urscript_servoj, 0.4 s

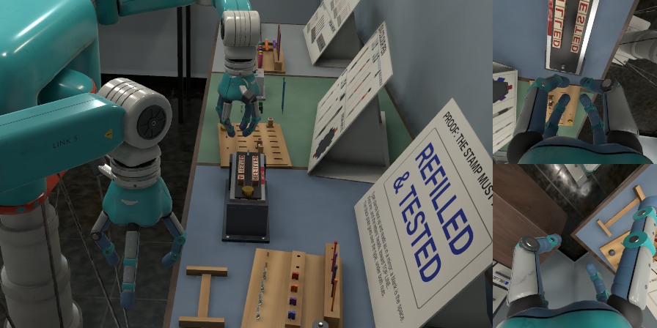R joints 66 93 -55 128 103 -89 47, 343 -360 180, 0 0 -100, 100 8 0, 57, tips 0 -35 123, 96 0 109, 0 35 123, -95 0 110. L joints 90 49 -78 108 -84 84 -42, 424 137 142, 1 0 -100, -47 -88 0, 26, tips 0 20 123, 20 0 123, 0 -20 123, -20 0 123. Torso joints 454. Base. Camera 516 -965 678, -5 87 -49, 100 9 5
servoj([1.1522, 1.6223, -0.9543, 2.2334, 1.7960, -1.5477, 0.8215]) # right
rq_move(140) # right
set_thumb([0.000, -0.035, 0.123]) # right
set_index([0.096, 0.000, 0.109]) # right
set_middle([0.000, 0.035, 0.123]) # right
set_ring([-0.095, 0.000, 0.110]) # right
servoj([1.5732, 0.8585, -1.3674, 1.8782, -1.4635, 1.4648, -0.7309]) # left
rq_move(202) # left
set_thumb([0.000, 0.020, 0.123]) # left
set_index([0.020, 0.000, 0.123]) # left
set_middle([0.000, -0.020, 0.123]) # left
set_ring([-0.020, 0.000, 0.123]) # left
set_torso([0.454])
set_base([0.000, 0.000, 0.0000])

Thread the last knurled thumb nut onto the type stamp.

servoj([1.1501, 1.6214, -0.9558, 2.2351, 1.7923, -1.5455, 0.8230]) # right
set_ring([-0.097, 0.000, 0.107]) # right
servoj([1.5097, 1.1711, -1.3822, 2.0588, -1.4489, 1.4290, -0.3591]) # left
set_thumb([0.000, 0.019, 0.123]) # left
set_ring([-0.019, 0.000, 0.123]) # left
set_torso([0.455])
set_base([0.000, 0.000, -0.0002])
